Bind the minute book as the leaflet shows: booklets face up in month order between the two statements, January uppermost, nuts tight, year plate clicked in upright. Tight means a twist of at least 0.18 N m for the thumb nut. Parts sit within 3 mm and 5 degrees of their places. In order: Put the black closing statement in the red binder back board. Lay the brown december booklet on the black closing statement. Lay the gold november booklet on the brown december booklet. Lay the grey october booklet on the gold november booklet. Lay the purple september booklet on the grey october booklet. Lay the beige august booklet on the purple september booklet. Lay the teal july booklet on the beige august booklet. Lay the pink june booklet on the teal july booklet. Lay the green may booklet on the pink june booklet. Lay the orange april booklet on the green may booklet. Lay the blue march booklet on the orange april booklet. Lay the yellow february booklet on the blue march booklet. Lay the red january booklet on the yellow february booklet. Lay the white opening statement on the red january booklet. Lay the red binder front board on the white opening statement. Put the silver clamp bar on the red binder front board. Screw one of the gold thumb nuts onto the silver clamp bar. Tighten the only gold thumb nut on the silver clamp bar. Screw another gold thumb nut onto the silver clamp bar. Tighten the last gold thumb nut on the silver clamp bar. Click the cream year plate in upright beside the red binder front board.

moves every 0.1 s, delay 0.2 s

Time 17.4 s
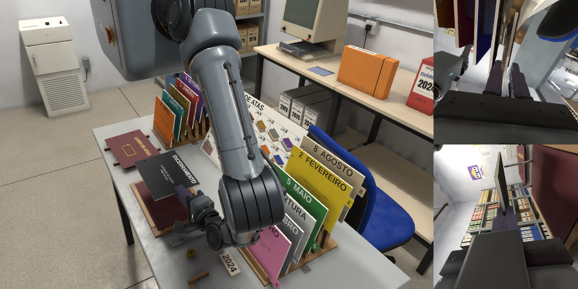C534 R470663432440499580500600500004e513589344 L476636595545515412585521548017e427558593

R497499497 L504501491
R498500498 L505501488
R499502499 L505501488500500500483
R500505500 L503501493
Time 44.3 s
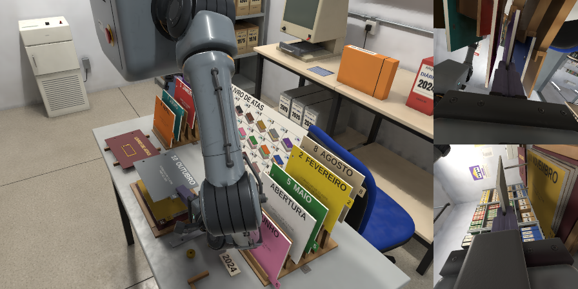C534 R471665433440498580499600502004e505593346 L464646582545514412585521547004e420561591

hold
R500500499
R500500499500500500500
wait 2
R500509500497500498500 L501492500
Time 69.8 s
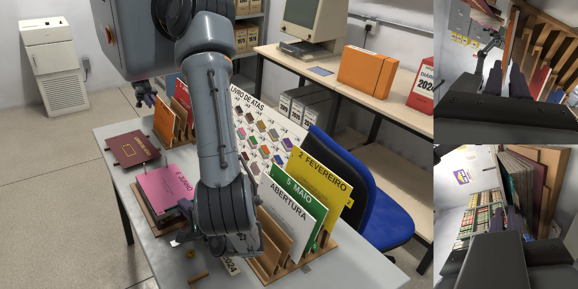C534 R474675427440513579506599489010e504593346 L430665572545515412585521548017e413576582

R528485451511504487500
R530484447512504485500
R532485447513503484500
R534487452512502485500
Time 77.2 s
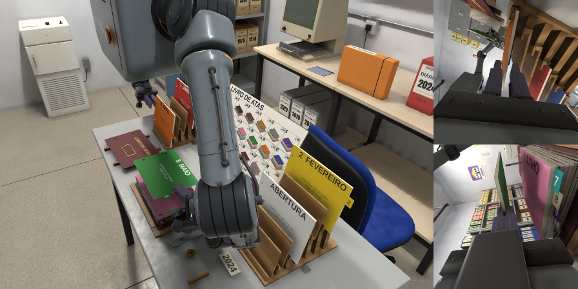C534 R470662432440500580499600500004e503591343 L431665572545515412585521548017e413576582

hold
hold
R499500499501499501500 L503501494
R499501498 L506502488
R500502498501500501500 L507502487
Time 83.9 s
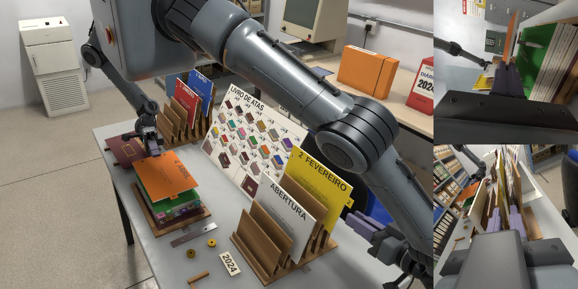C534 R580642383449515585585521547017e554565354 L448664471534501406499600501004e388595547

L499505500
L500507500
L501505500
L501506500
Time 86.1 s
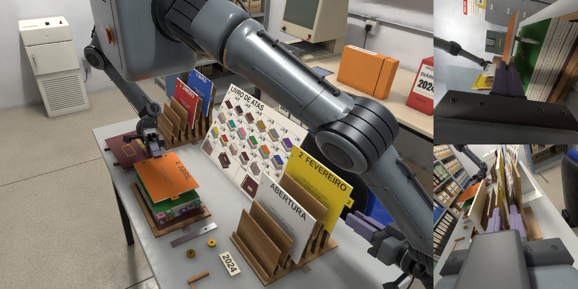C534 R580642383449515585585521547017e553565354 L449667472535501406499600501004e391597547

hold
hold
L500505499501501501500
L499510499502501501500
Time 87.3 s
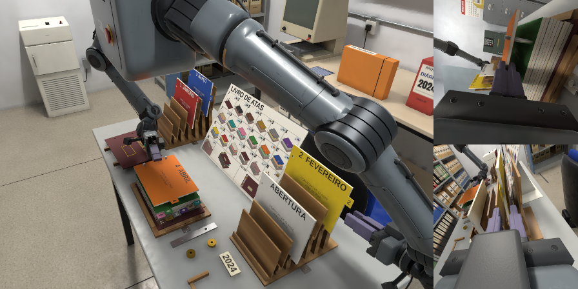C534 R580642384449514585585521547017e553565355 L449669472534502406499600502004e393598547

hold
hold
hold
hold
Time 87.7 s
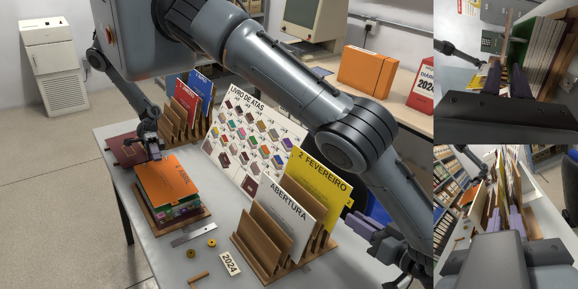C534 R580642384449514585585521547017e554565354 L449671472534505406497600504021e393599547

hold
L500500500
hold
hold
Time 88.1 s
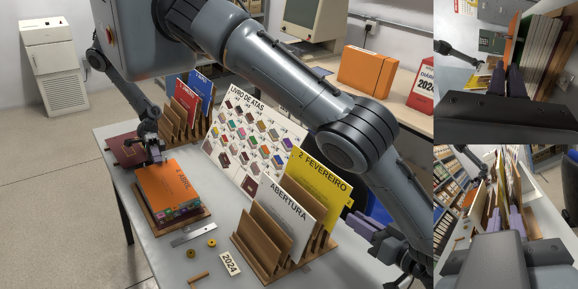C534 R580642383449515585585521547017e554565354 L449673472534507406496600506010e392599546

hold
L499500501
L496500506501500501500
L491499514502500501500
L486497527503499498500
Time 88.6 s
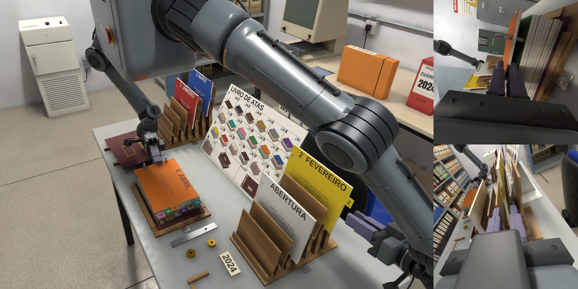C534 R580642383449515585585521547017e553565354 L449673472534508406496600507010e392598546

L482496540503498494500
L475493550505496489500
L469489555507495485500
L467487557508495483500
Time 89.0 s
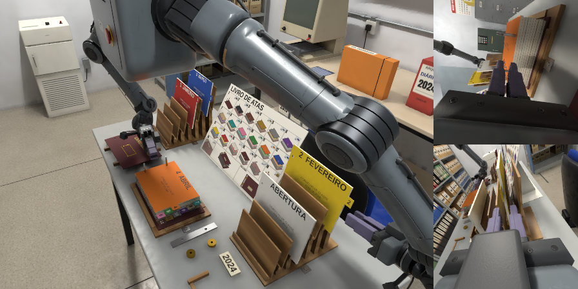C534 R580642383449515585585521547017e553565354 L442671486536510407502599511010e389593552

L470487558508496483500
L473488558508498482500
L475489558509499481507
R500500500 L481491554508499483500
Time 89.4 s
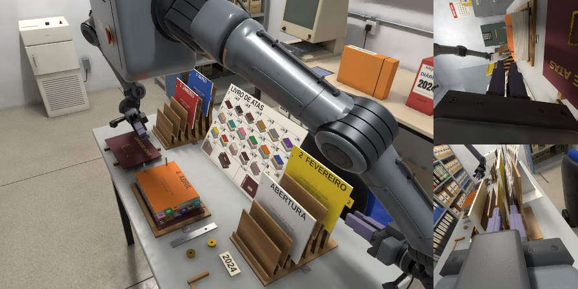C534 R580642383449514585585521547017e553565354 L429665512545511411525594524010e386580564

L486493547507500486500
L488494544508501487500
L486492546508501486500e519484520
L482490549508501485500e513482516
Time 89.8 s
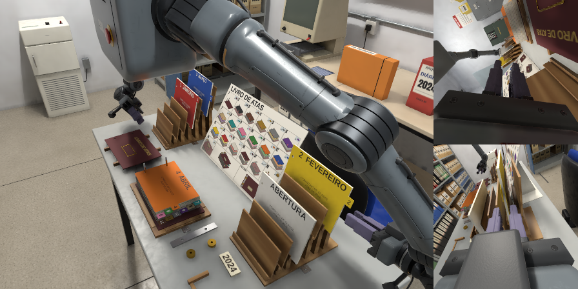C534 R580642383449515585585521547017e553565354 L421662535548510413547581535017e396574576

L486488552509502484500e511486512
L498487557510502483500
L517485554510503483500
L536483544509503486500
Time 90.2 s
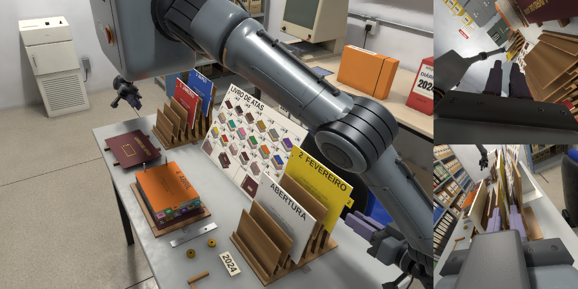C534 R580642383449514585585521547017e553565355 L416657558549510413565562544017e403567583

L552484536508502489500
L559484531507502490500
L562485527506502491500
L562487524506502492500
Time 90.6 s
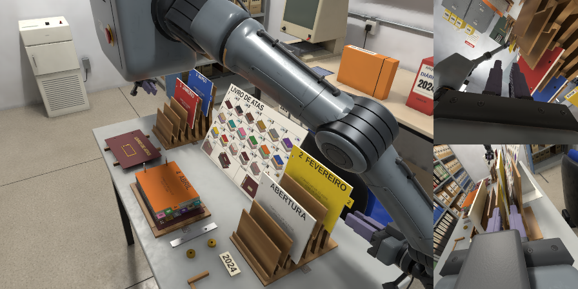C534 R580642383449514585585521547017e553565354 L434649577547512413578541548017e409562588

L557488523506502492500
L549488522505502493500
L537490517503501495500
L524493512502500497500
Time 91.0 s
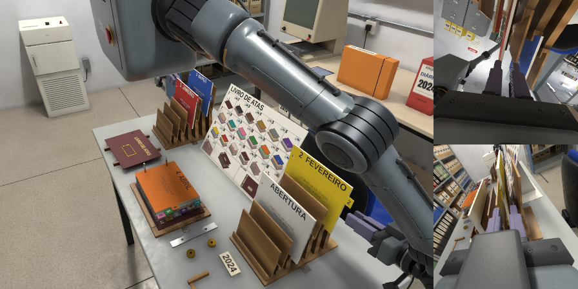C534 R580642383449515585585521547017e553565354 L460643587545514412584526548017e418559591

L512497506
L504499502501500499500
hold
L500500500500500500500
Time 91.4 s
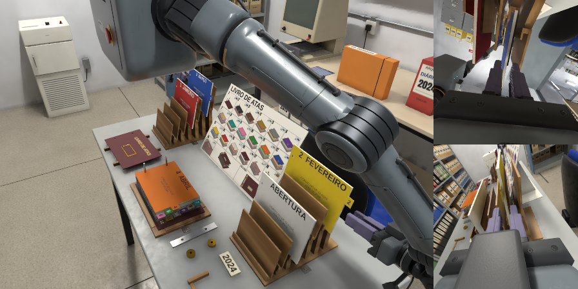C534 R580642383449515585585521547017e553565354 L469640592545515412585521547017e423560592

hold
L501501496
L503502491
L505502487
L506502487
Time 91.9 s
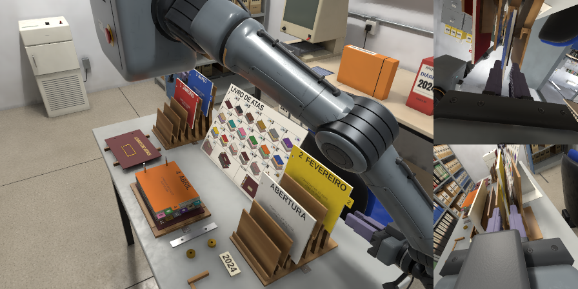C534 R580642383449515585585521547017e553565354 L469641591545515412586521547017e423560592

L504502491500500500483
L501501496
hold
hold
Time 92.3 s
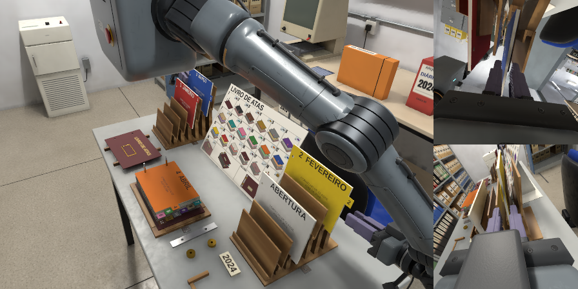C534 R580642383449515585585521547017e553565354 L471641586545514412586521547017e422559592

hold
hold
hold
L501492501
L502482502
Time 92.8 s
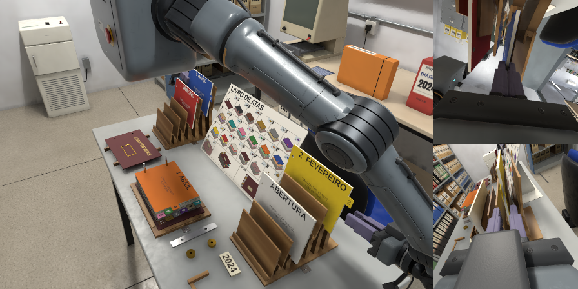C534 R580642383449515585585521547017e553565354 L471642586545515412585521547005e422559592

L506465505497501498500
L510451507494502497500
L512443506492503496500
L510441503490503495500
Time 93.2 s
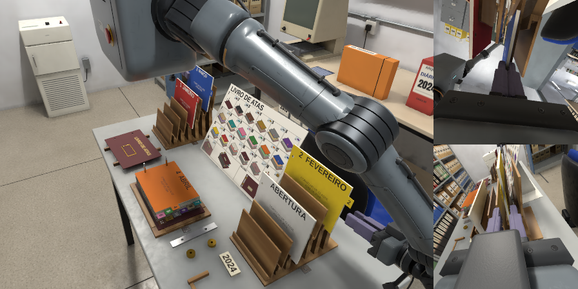C534 R580642383449514585585521547017e553565354 L473633587545513412586521547005e419553593

L500443497487503497500
L488451491486503500500
L472479482488501505500e466492490
L458506473490500509500e464498487
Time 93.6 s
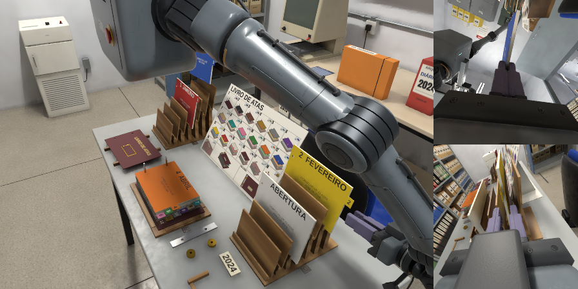C534 R580642383449514585585521547017e553565354 L476608587541498409589523540005e413542594

L453519468492499512500
L456521468493499512500
L457522468493500512500
L457523467493500512500
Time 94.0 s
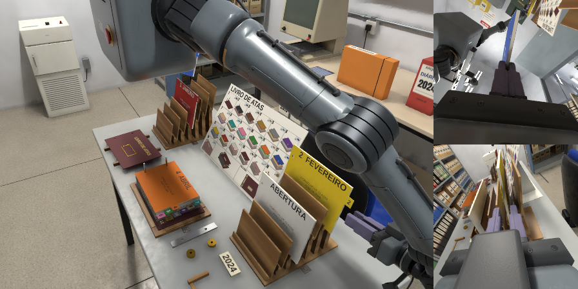C534 R580642383449515585585521547017e553565354 L460607577542490410585540535005e399539589

L457522467492500512500
L459522469492500512500
L461524468493500513500
L465525465493500514500e511514503
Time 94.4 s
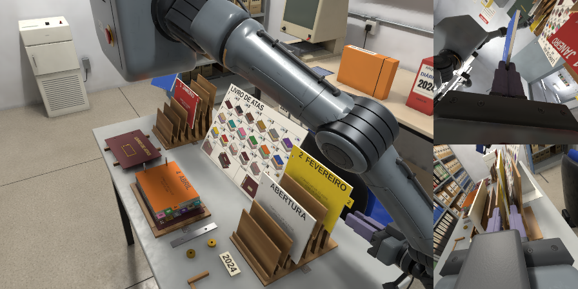C534 R580642383449515585585521547017e553565354 L441617563544488411575558530005e394539587

Re502501503 L475523467493501513500e509519502
L486521470494501512500
L490522468494501513500
L493522464493501513500
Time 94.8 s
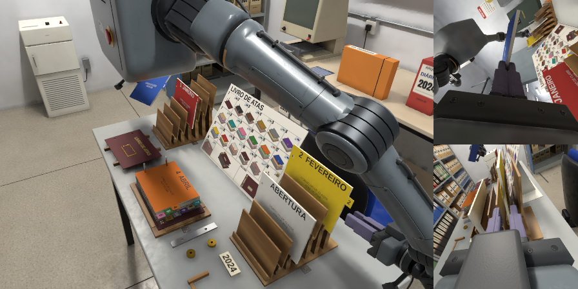C534 R580642383449515585585522547017e554565355 L426626549547488413563574524005e397543588

L498519465493501512500
L504516471495501511500
L507515475496501510500
L508516472495501510500
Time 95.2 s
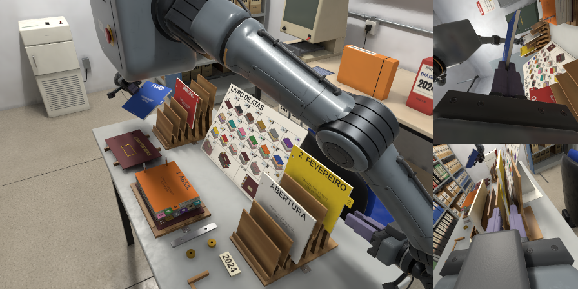C534 R580642383449515585585521547017e554565355 L424635536548489413548586516005e396554585

L511518465494501513500
L514520458494502515500
L518520452494503515500
L522519449495504514500
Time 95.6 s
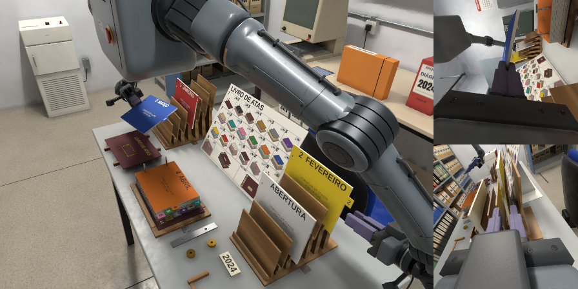C534 R580642383449515585585521547017e554565355 L427642523548492413532594509005e390563578

L525516448497505511500
L525514448499505509500
L525511447500506508500
L524509446500506507500
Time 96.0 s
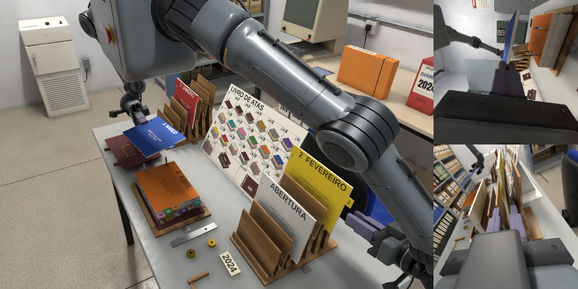C534 R580642383449515585585521547017e554565355 L436651501544496410512599502005e384575567

L522514452499505505500
L518520461499504504500
L510520477
L504515491
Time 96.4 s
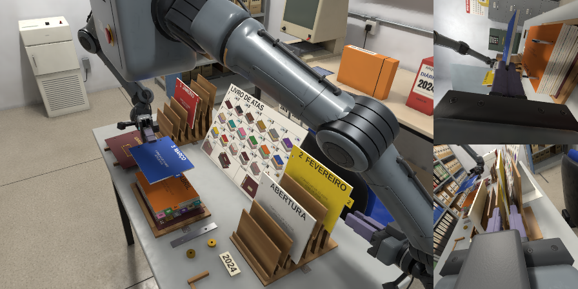C534 R580642383449515585585521547017e554565355 L446657478536500407501600501005e385587556

L500509499
hold
hold
hold
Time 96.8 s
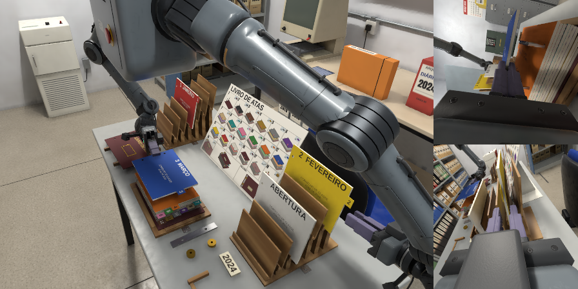C534 R580642383449515585585521547017e554565355 L448663471534501406499600501005e390594552

R500500501
R498501504 L501500501
R496502508 L502501501
R493503514 L502503501
R490503518 L500506500
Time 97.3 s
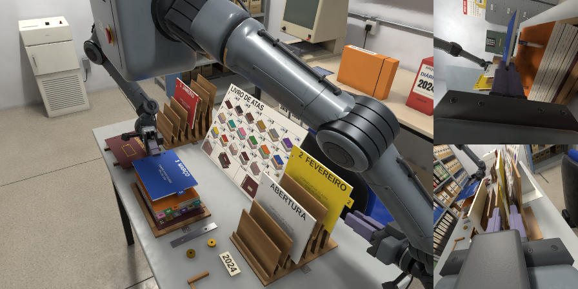C534 R580642384449514585585521547017e554564355 L448664471534501406499600501005e390594552

R491502516 L499508500500501500500
R494501511500500500483 L500508500
R497501505 L500506500
R498501502 L499503500
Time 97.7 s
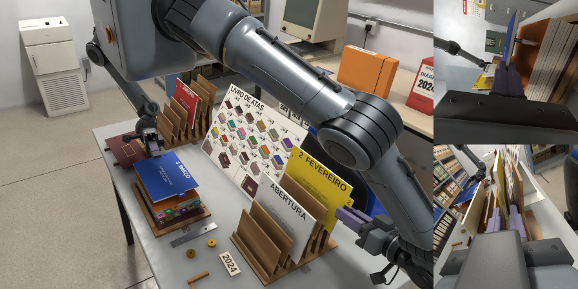C534 R576644391449514585585521548017e553562353 L449666472534501406499600500005e392595551

hold
hold
hold
hold
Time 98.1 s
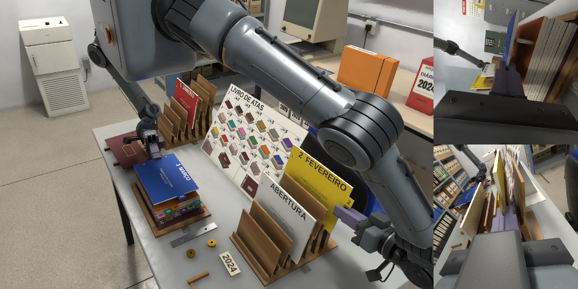C534 R575644392449514585585521547004e553562352 L449668471534501406499600501005e393596551

L500499500
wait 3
R502492502 L500504500500500500500
R505481503501500500500 L501508500501499501500
R509462504503499502500 L501510500503499502500
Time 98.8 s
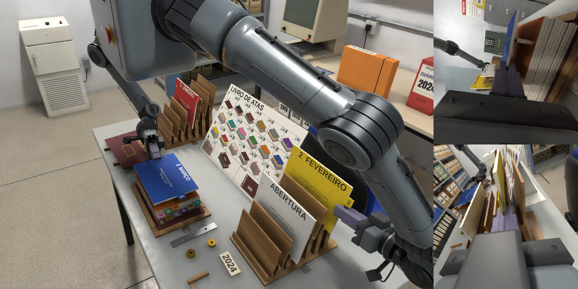C534 R575644392449514585585521548004e553562352 L449668471534501406499600501005e393596551

R512446505506499504500 L501510500503500502500
R514438505509498505500 L501511500
R512437504510497506500 L501512500504500502514
R497444499509498509500 L501512500505500503506
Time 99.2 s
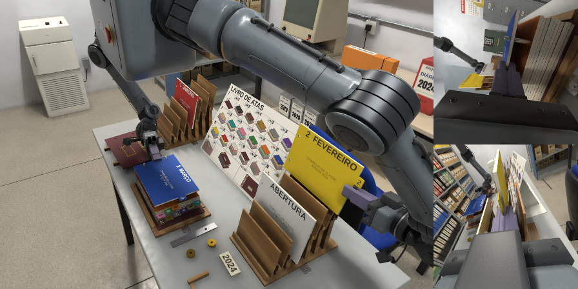C534 R579626394447508584583522550004e553552348 L449669471535502406499600501005e394597550

R478457490506498512500
R462483482501499514500
R454509479497500514500
R448521476494500514500 L501505500502500501500
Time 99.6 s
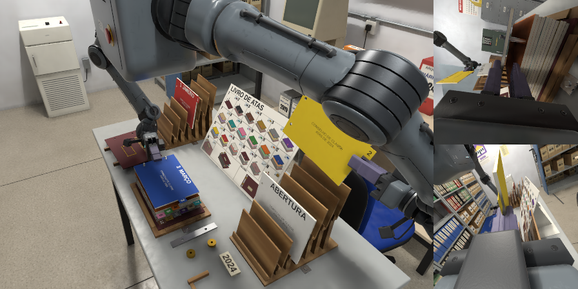C534 R574605393444492583578528556004e548542340 L449671471535504406498600503020e394597550

R446523476494500513500 L500501500
R446524477494501513500 L497498505502500501500
R447524478493501513500 L493496511504501502500
R447524478493500513500e494505498 L488496524504500500500
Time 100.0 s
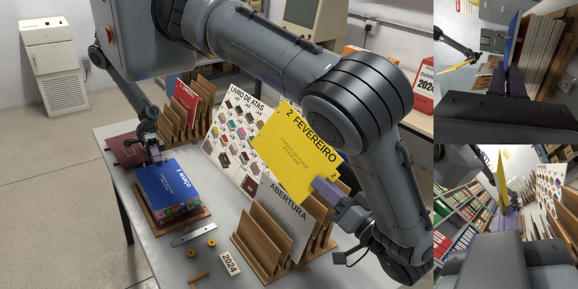C534 R551614383447488584571548552004e539541334 L449672472535506406497600505011e394597550

R447524480493500513500e498509501 L485496537503499496500
R447526487492499515500e503516505 L479495549504497490500
R448526495490499516500 L475493555506495486500
R455526507490499516500 L473493553507495486500
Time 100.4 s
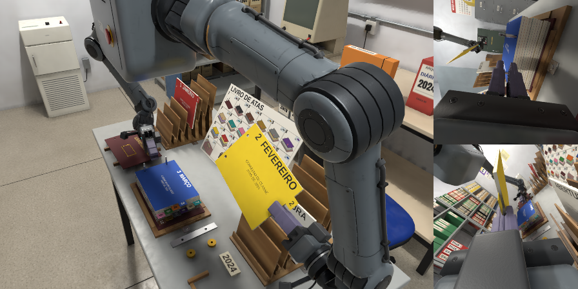C534 R528625374451487586559567544004e537543332 L443670484536510407500599511011e390591556

R463524515491499515500 L476493547506497487500
R467523519491498514500 L479493543505498488500
R470522522491498514500 L481493540506498488500
R471520524491498513500 L482493538506498488500
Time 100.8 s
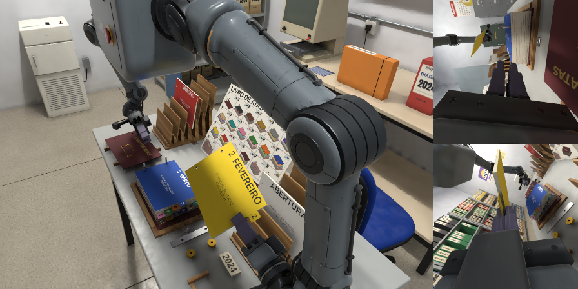C534 R509635377453488587540585533004e537554335 L433667507543511410520596521011e388580565

R472519525491498513500 L482493538506499488506
R474517528491498512500 L482493541506500487500
R474516533492498511500e469516494 L482492544507500486500
R473514536492497510500 L483492547508500485500
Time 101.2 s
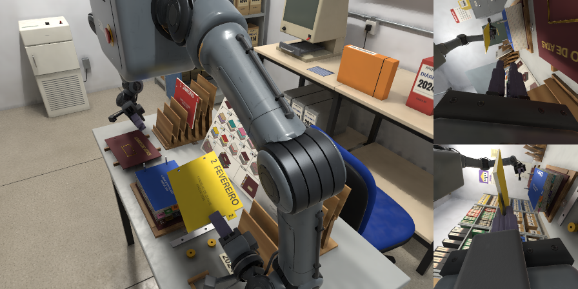C534 R496645388452491587521595521004e527566334 L425664524547510412536588530011e391574573

R474512540493496508500 L484492549508501485500
R474510543494496506500 L486491551509502485500
R470509548494495505500 L491489554510502483500
R466510550494494504500 L498488557511502481500
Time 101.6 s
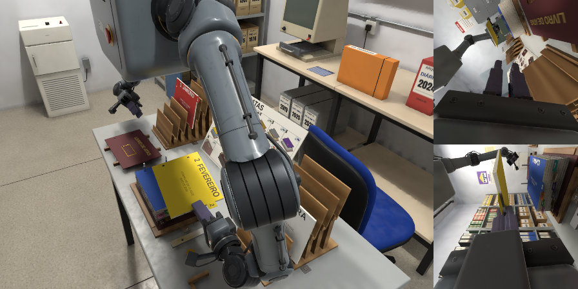C534 R485651405448495585506599510004e514573333 L418660546549510413555573540017e401570581

R468513547495495503500 L518488552511503481500
R473518540497495502500 L539488544511504483500
R484519526498497501500 L553491533510503486500
R494518512 L557493526509503488500
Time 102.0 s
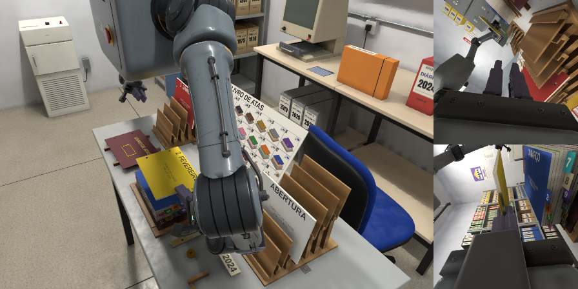C534 R471656426442499581500600502004e504583337 L422654569548511413575547547017e407567585

R498511502 L552495519507503490500
R501505500 L544497517506502492500
L531498513505501494500
L519499508503501496500
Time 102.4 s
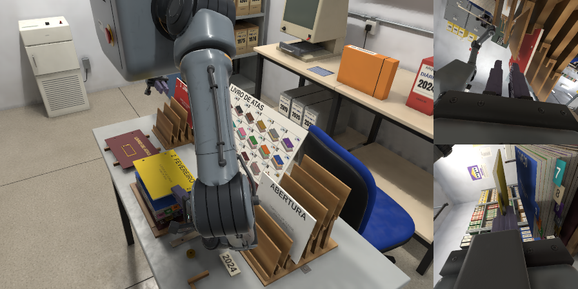C534 R468662431440500580500600500004e502591343 L445651580545514412584527547017e415564589

L509500504501500498500
R500500500501500501500
hold
R500499500
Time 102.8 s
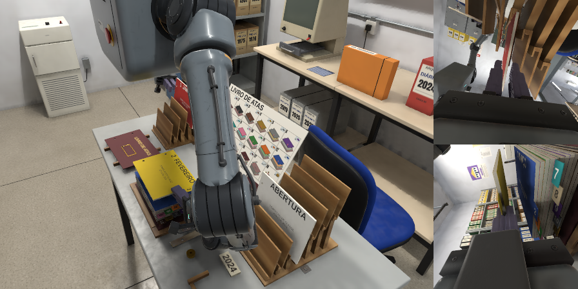C534 R468663431440500580500600500004e502591343 L453651584545515412586521547017e419565589

R500499500 L500500499
R501502500 L503501494
R502504500501499500500 L505502490
R502507500 L506502488
